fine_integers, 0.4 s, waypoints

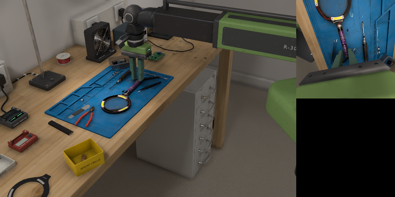R 535 528 40, 0 0 -100, 68 74 0, 20. Camera -670 744 748, 81 -17 -55, -23 -97 -4
53543,52816,4019,-11361,-29227,-28,2034

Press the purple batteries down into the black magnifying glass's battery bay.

51738,53863,4019,-11383,-29220,-14,34
